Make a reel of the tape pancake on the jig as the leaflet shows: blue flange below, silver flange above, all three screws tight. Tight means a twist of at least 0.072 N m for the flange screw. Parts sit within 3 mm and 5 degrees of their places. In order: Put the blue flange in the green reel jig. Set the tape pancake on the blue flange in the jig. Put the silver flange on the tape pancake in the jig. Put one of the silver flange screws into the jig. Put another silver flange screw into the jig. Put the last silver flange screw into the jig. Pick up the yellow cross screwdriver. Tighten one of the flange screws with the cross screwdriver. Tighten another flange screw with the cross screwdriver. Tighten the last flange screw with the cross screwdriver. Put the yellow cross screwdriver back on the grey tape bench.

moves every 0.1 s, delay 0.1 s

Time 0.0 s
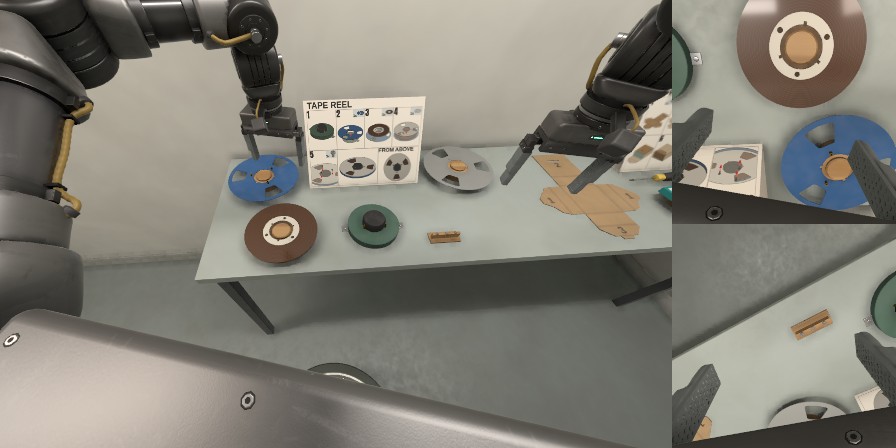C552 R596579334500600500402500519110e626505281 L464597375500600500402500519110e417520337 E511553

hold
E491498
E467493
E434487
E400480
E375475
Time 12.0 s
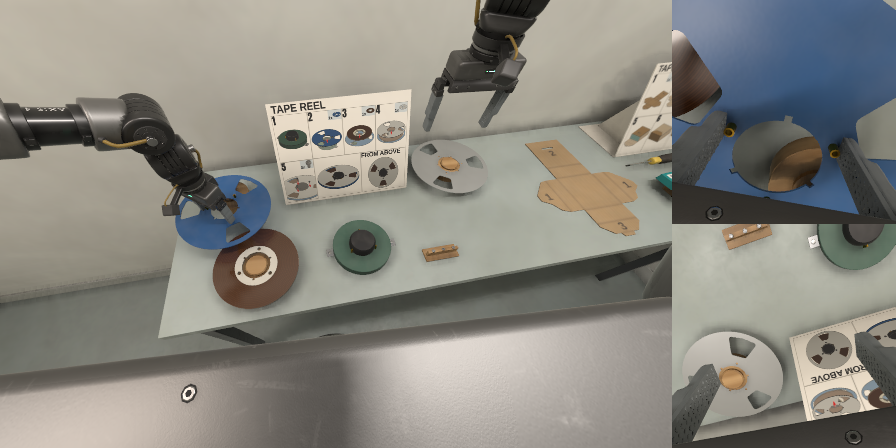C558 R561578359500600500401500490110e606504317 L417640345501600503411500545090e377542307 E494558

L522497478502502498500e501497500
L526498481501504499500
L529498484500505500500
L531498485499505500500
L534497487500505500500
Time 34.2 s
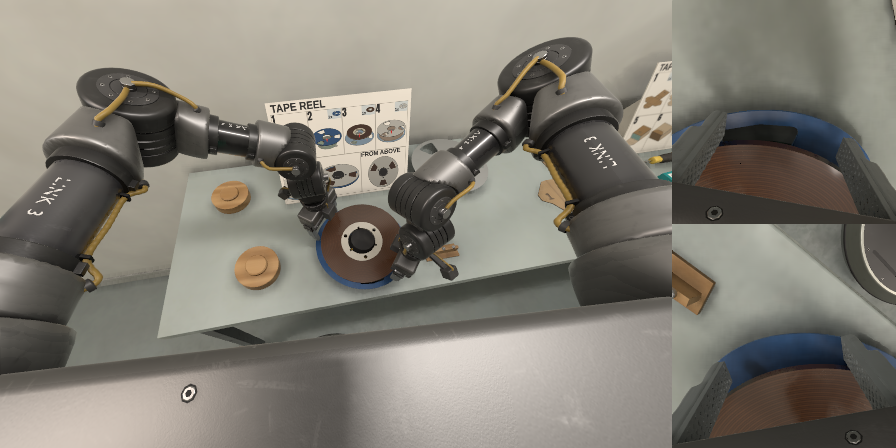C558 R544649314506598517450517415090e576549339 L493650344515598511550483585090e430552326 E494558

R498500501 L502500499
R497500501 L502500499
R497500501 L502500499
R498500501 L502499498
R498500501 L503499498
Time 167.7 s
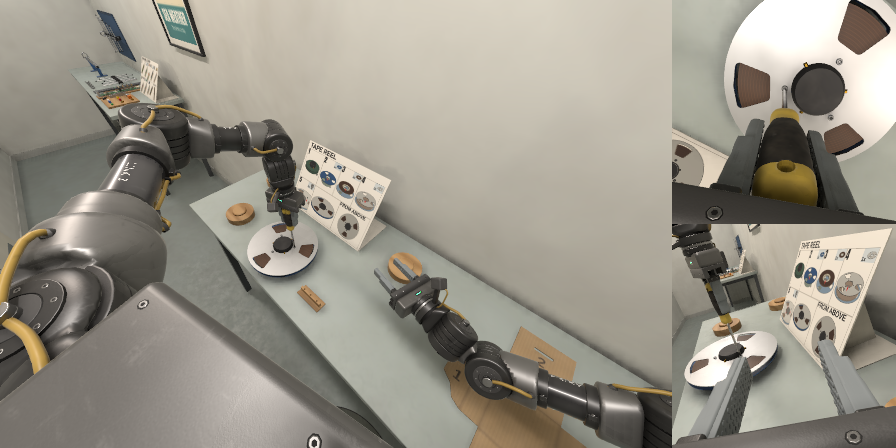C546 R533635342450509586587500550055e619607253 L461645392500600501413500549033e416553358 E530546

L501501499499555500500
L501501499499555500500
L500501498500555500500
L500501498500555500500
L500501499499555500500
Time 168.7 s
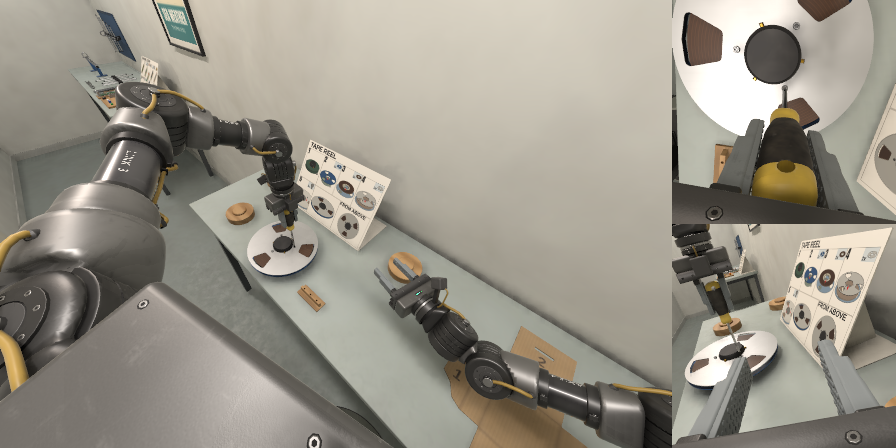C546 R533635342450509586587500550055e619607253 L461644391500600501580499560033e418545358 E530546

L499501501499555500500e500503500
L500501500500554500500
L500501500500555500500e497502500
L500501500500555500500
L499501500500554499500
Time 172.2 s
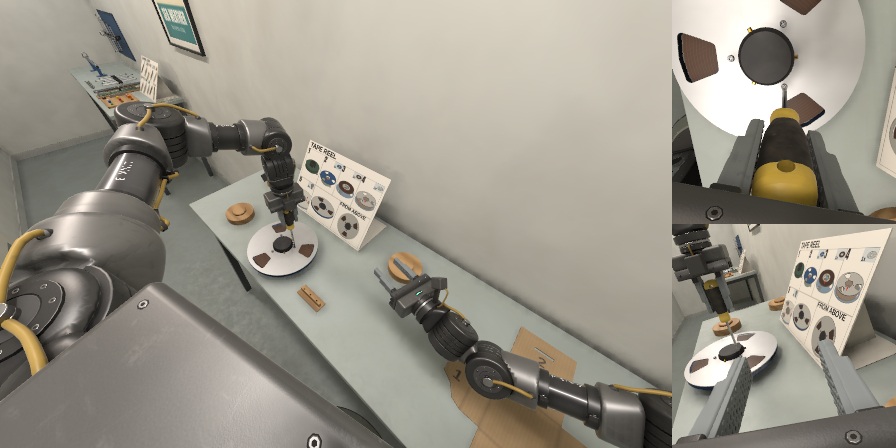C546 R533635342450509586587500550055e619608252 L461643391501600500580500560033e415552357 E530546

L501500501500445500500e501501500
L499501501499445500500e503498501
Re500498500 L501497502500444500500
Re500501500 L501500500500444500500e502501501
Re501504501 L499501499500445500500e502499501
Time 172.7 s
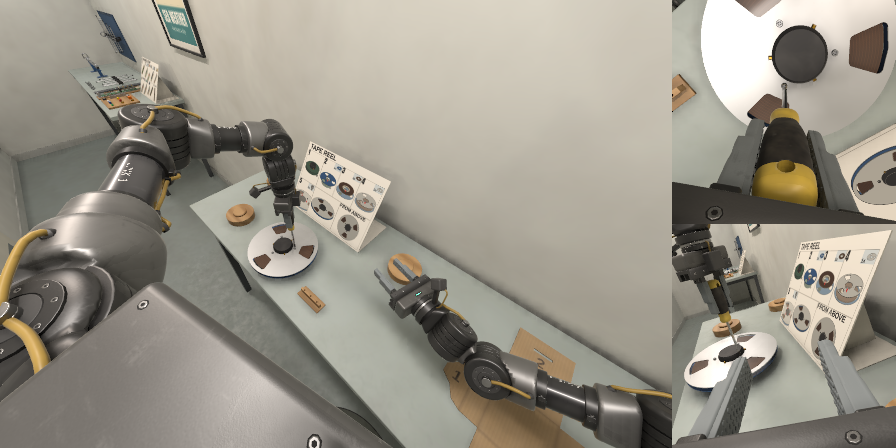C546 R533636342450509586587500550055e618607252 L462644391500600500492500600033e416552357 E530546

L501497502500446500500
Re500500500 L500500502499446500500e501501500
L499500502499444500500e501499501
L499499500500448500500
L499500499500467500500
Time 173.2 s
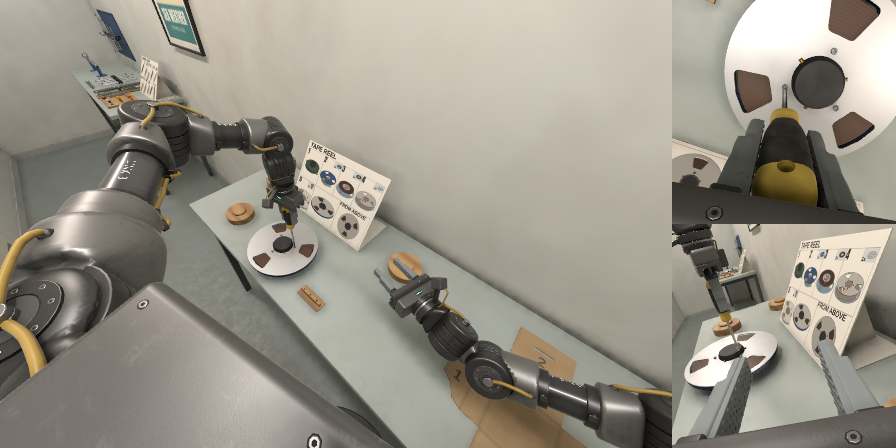C546 R533635342450509586587500550055e619607252 L461643392500600500413500549033e417551358 E530546

L499501499500488500500
L500501500
L501502500
L500503500
L500502500
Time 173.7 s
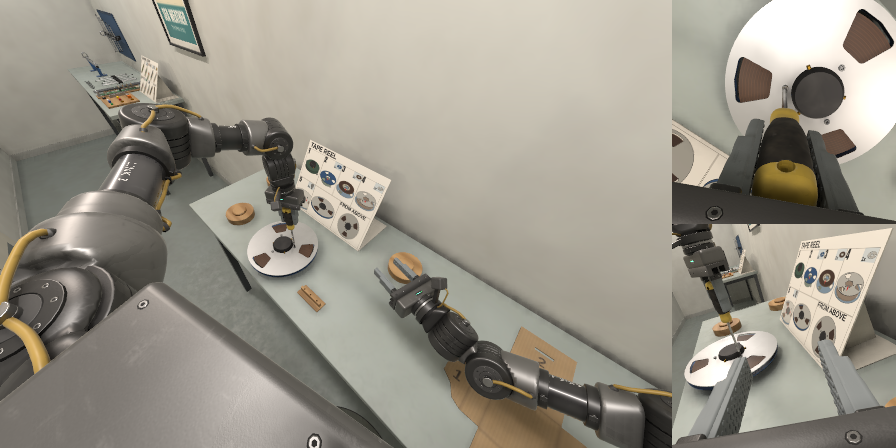C546 R533635342450509586587500550055e619607252 L461644392500600500405500531033e417553358 E530546

L500502499
L501501499500504500500
L501501499500522500500e501495501
L501501499500542500500
L500501499500553499500
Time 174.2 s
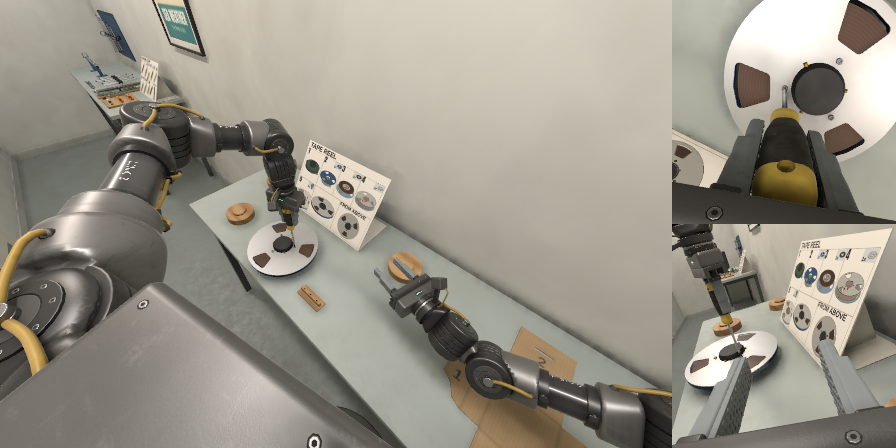C546 R533635342450509586587500550055e619607252 L461644392500600500413500550033e417552358 E530546

L501501498500555500500
L501501500499555500500
L501501500499555500500
L499501498500556499500
L500501499500555499500e500492500
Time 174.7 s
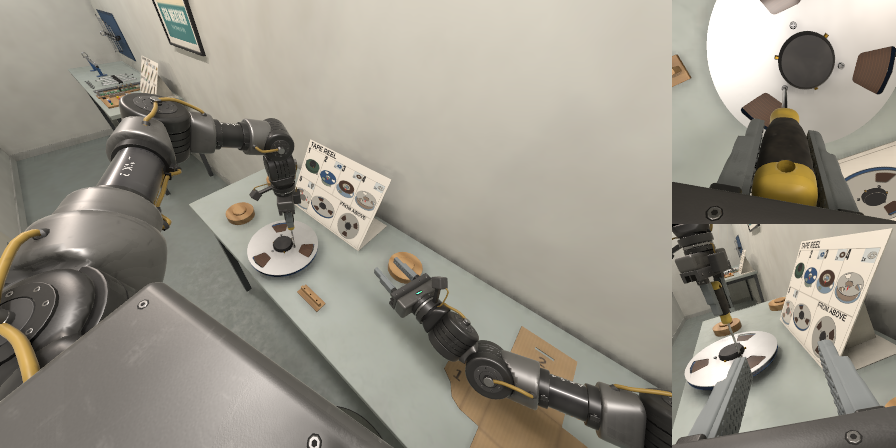C546 R533635342450509586587500550055e619607252 L462644392500600500493500600033e418549358 E530546

L500501498500555500500
L500501499500555500500
L500501499500555500500
L500501499500554500500
L500501499500555500500
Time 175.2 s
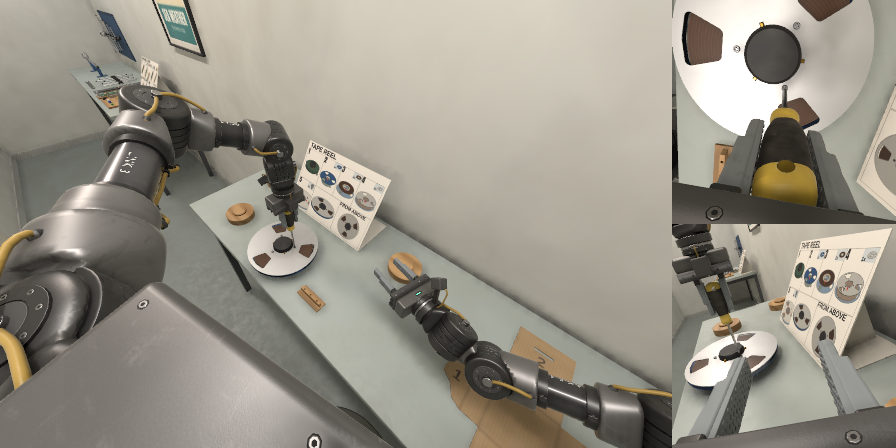C546 R533635342450509586587500550055e619608252 L461645391500600500580500561033e419546358 E530546

L498501499500555499500e497503499
L499501501499555499500
L499501501499554499500e496504499
L499501500500555499500
L499501500500555499500
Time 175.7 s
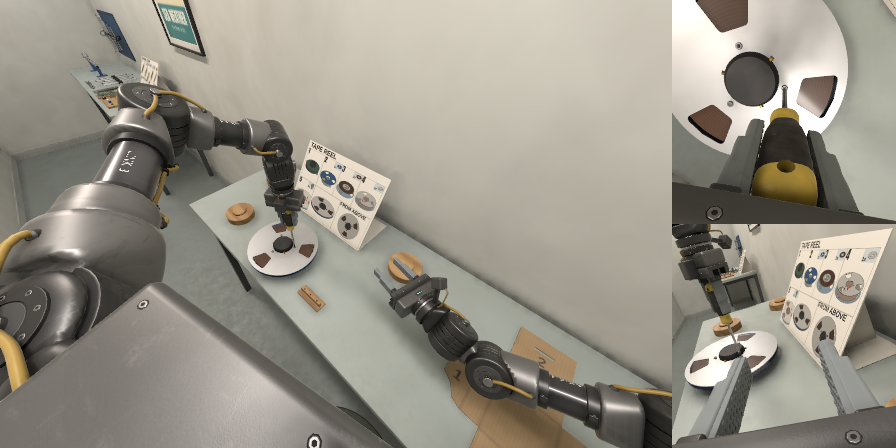C546 R533635342450509586587500550055e619607252 L461644391500600500594500467033e419545358 E530546

L499501501500555499500e499502500
L501501500500555500500
L501501500500555500500e500501500
L500501501500555499500
L500501502499555499500e498504500
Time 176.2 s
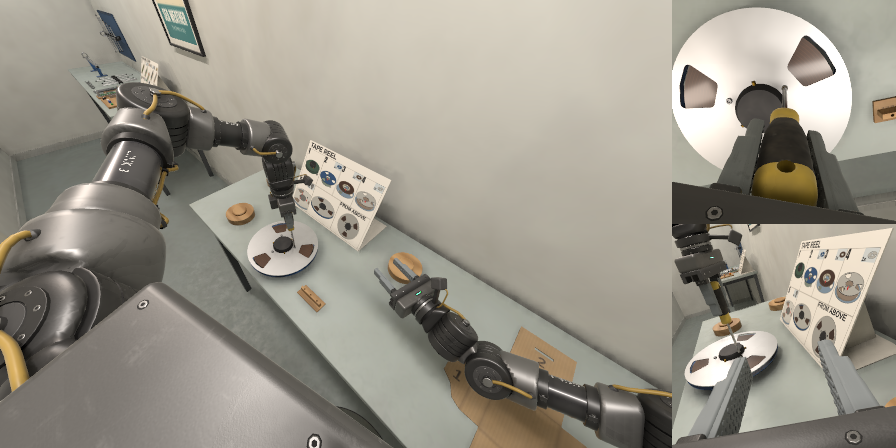C546 R533635342450509586587500550055e619607252 L460644391499600501524501403033e419545358 E530546

L500501502499552499500
L501501500500533500500
hold
L501501499500502500500
hold
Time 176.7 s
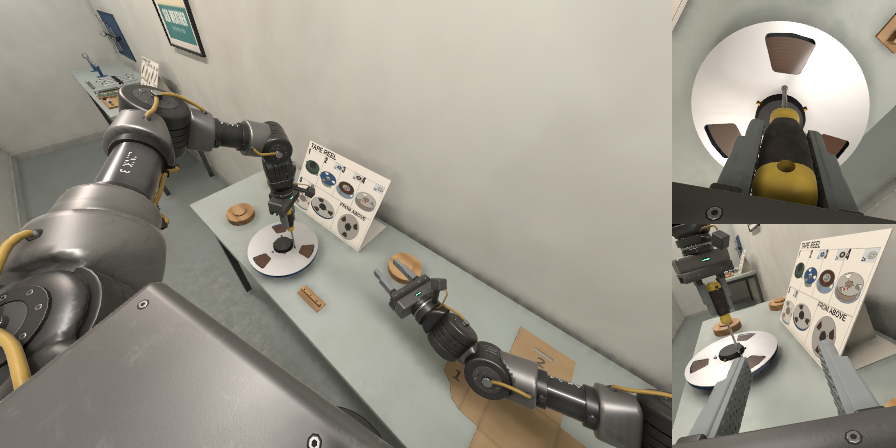C546 R533636342450509586587500550055e618608252 L460645392500600501466501406033e419546358 E530546

hold
L500499500
L500497500
L501496499
L501496499500496500500
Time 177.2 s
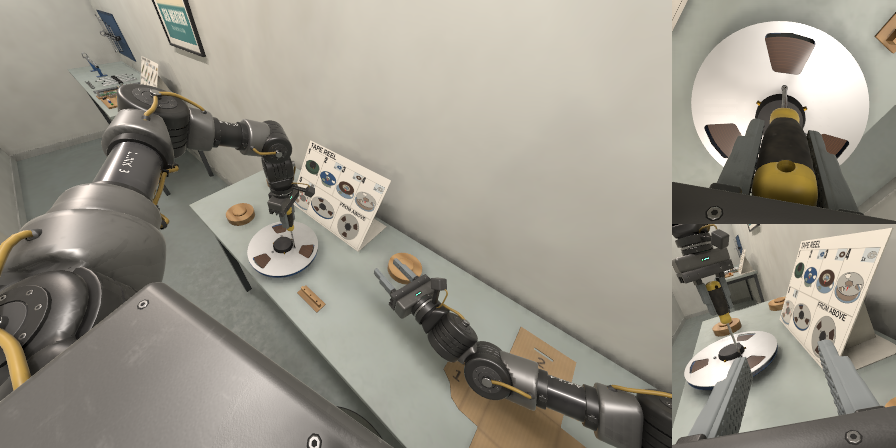C546 R533636342450509586587500550055e619608252 L460645391500600500466500406033e419546358 E530546

L500497499500478500500
L499498499500458500500
L499500499500447500500
L499500499500445500500
L500500499500445500500
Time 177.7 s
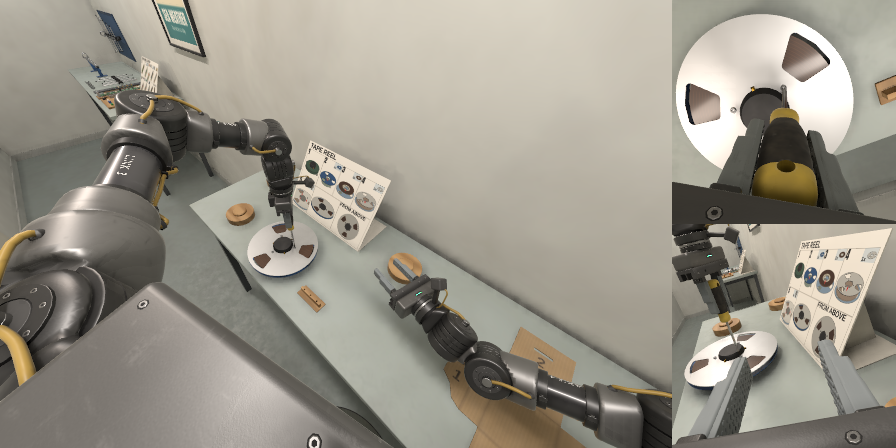C546 R533636342450509586587500550055e619608252 L460644391500600500525500403033e417548358 E530546

L501499498500446500500
L501499498500445500500e499504499
Re501501500 L501500499500445500500
L501500500500445500500e499505500
L500501499500445500500
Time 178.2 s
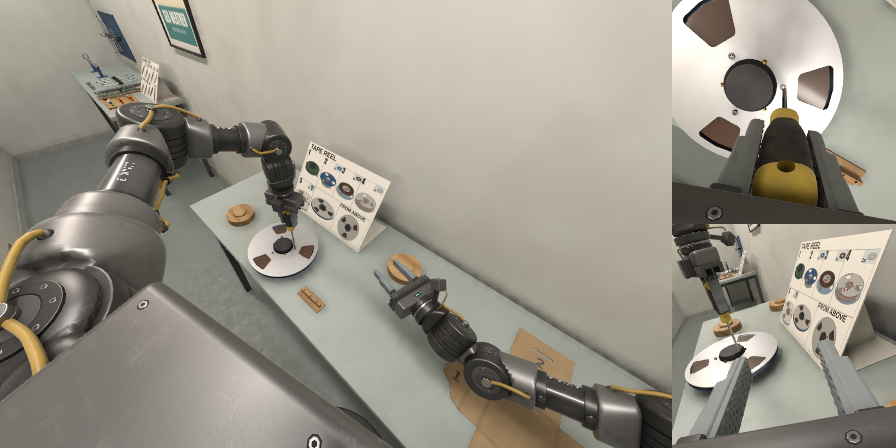C546 R533636342450509586587500550055e618607252 L461644391500600500595500467033e416551358 E530546

L502498501500446500500e501497501
L501500500499445500500
L502498500500445500500e501499501
Re500500500 L501500499500444500500e502497501
L501500500500445500500
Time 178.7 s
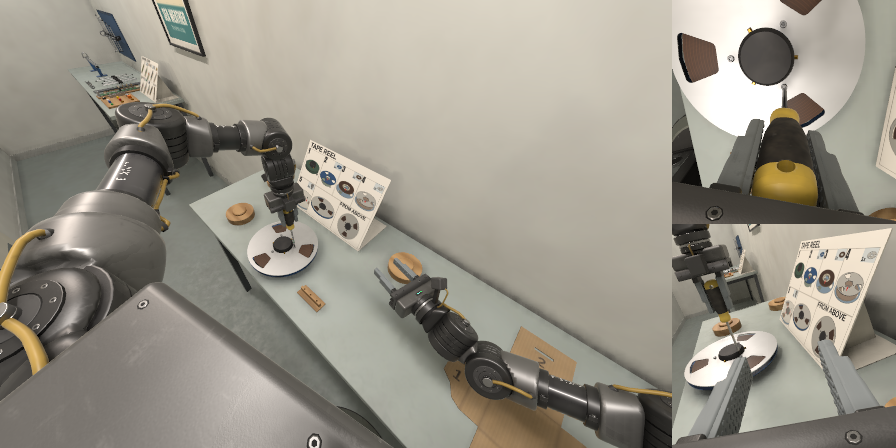C546 R533635342450509586587500550055e619608252 L461644391500600500580500560033e416552357 E530546

Re500500501 L501500500500445500500e502502501
L500500502499445500500e502499501
L501499501500445500500
L501499501500445500500e500501501
Re500500501 L500500500500446500500e501498500
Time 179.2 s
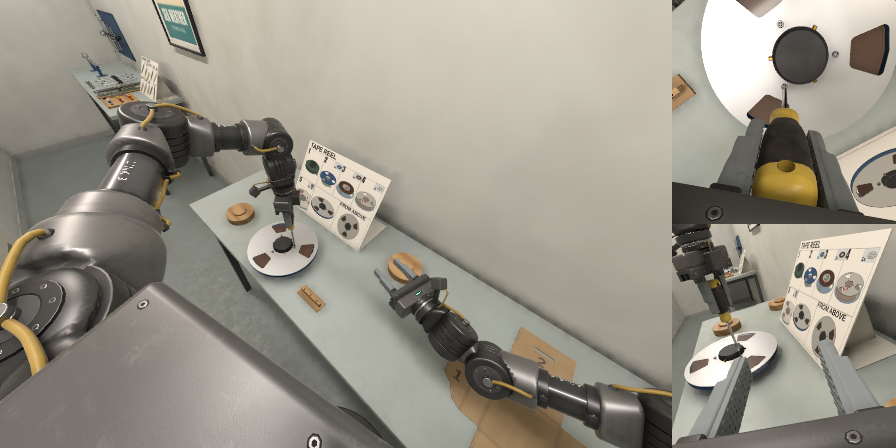C546 R533635342450509586587500550055e619607252 L462644391500600500492500600033e416552358 E530546

L500499501500446500500
L500499500500446500500e499502500
L499500501499445500500e500499501
L499500501500448500500
L500500501500467500500
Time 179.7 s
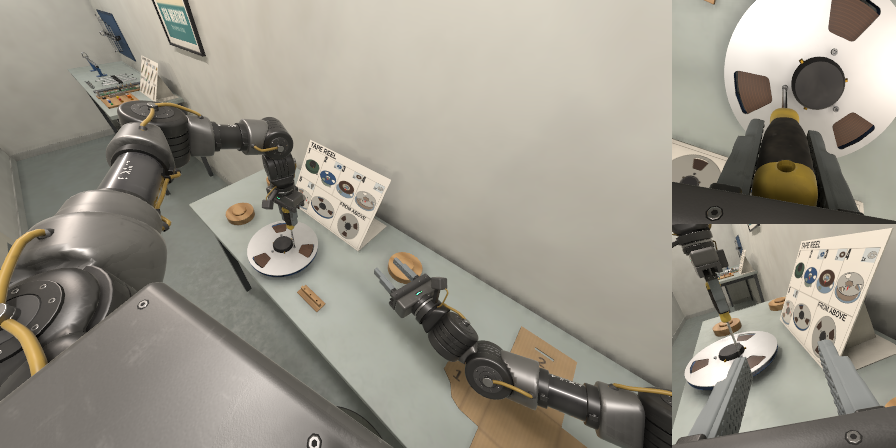C546 R533635342450509586587500550055e619607252 L461643392500600500413500549033e417552358 E530546

hold
L500501499500498500500
L500502499
L500503499
hold
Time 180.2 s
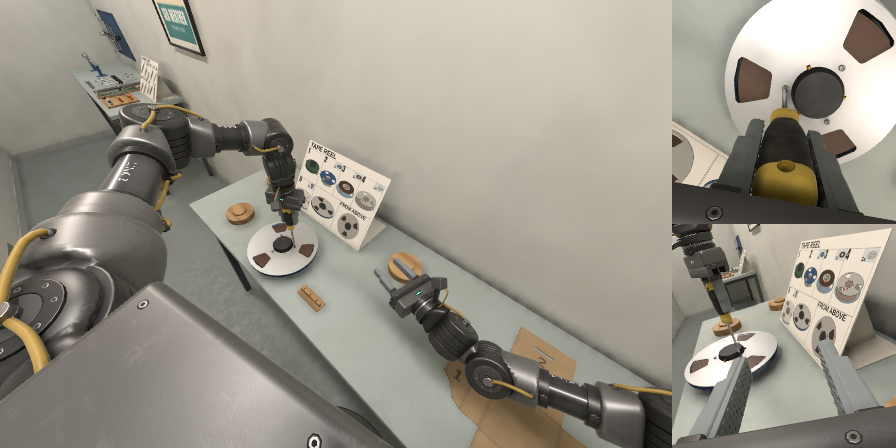C546 R533635342450509586587500550055e619607253 L461644392500600500405500531033e417553358 E530546

L500502499
L499501501499504499500
L499501499500522499500e501495500
Re500501498 L501501499500541500500
L501501499500552500500e504492501
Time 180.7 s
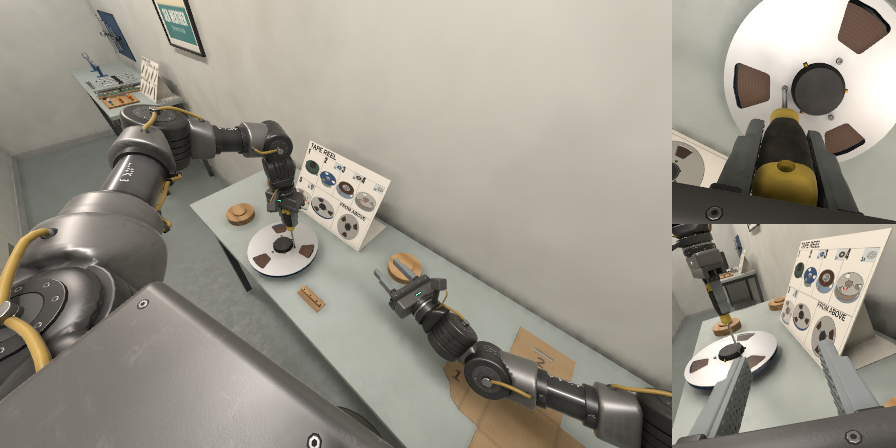C546 R533637342450509586587500550055e618609252 L461647392500600500413500550033e416554358 E530546

L501501499500554500500
L501501498500555500500
L500501498500554500500
L500501499499555500500
L500501499499555500500
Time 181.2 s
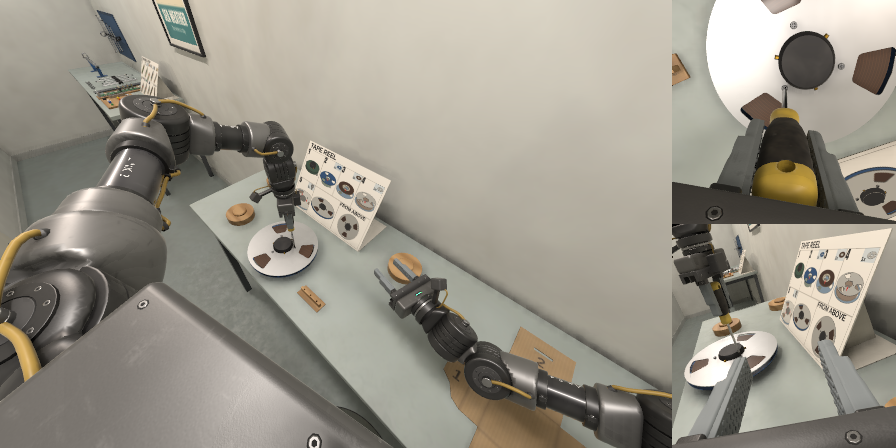C546 R533636342450509586587500550055e618608252 L461645391500600500492500600033e418550358 E530546

L500501498500554500500
L500501498500555500500
L499501499500555500500
L499501500499555500500
L499501500499555500500
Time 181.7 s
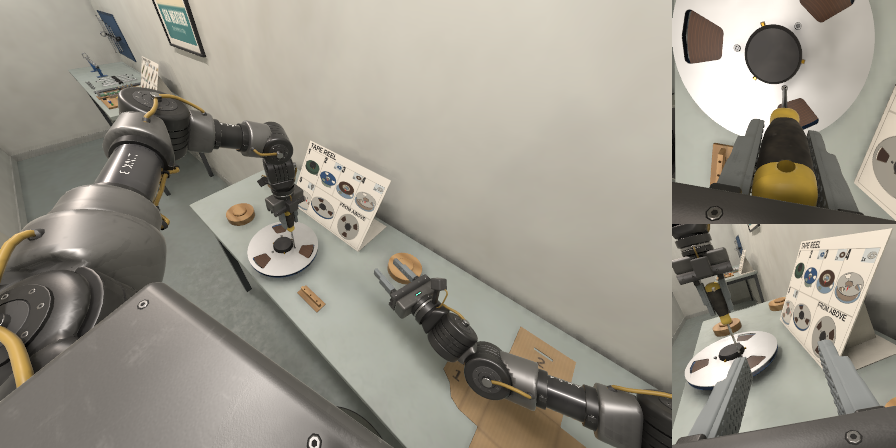C546 R533636342450509586587500550055e618608252 L461645391500600500579500562033e418547358 E530546

L499501499500555500500e497502499
L500501499500556500500
L500501499500552500500
L499501501499533499500
L499501501499514499500
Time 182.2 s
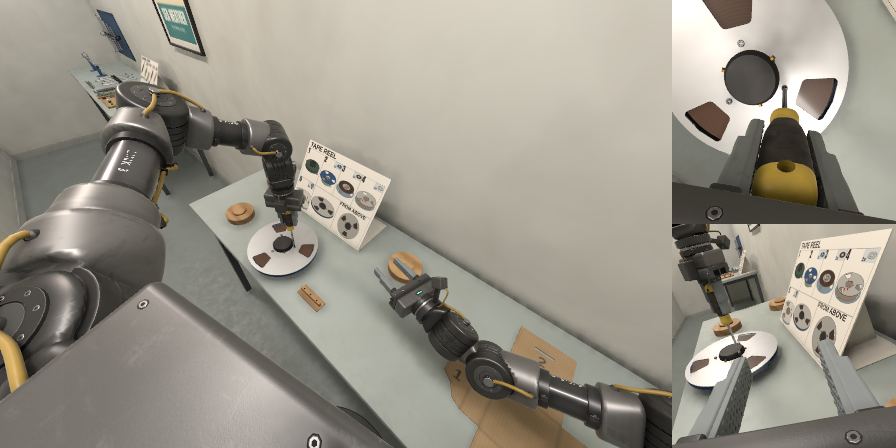C546 R533635342450509586587500550055e619607252 L461644391500600501597500474033e419545358 E530546

hold
hold
L501501500500509500500e499504500
L501501500500515500500
L501501500500512500500
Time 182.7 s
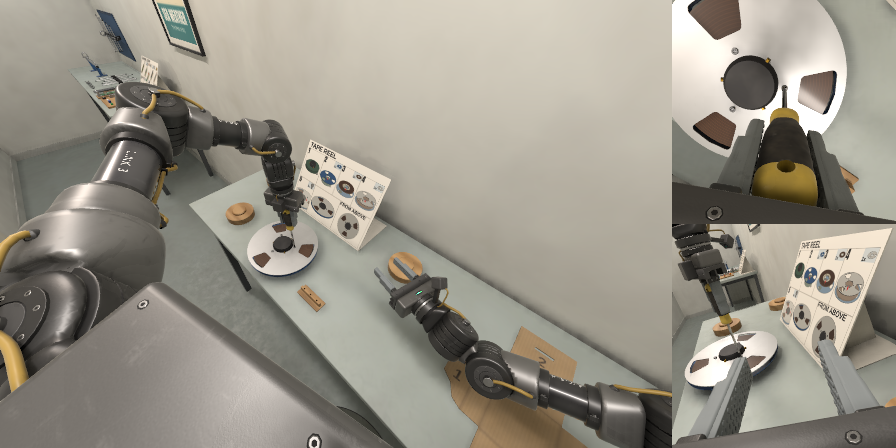C546 R533635342450509586587500550055e619607252 L461644391500600500593500463033e418545358 E530546

hold
hold
hold
L499501500500516499500
L499501500500530499500
